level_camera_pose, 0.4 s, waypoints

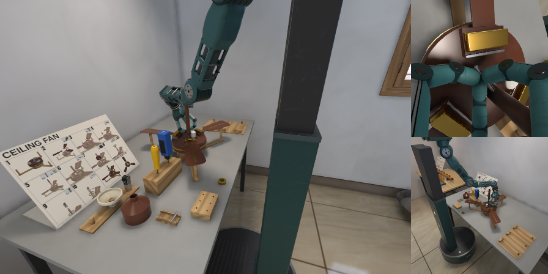R -93 401 977, 47 86 -17, 10 -24 -97, 3, tips 0 -9 135, 11 6 136, -7 4 136. Base. Camera 1249, -1 41 91, 100 3 0
R477600494547586483510476403003t500500500i500500500m500500500 B500500500

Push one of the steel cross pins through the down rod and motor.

R476600492547586483510476403000t500506494i487492491m510494490
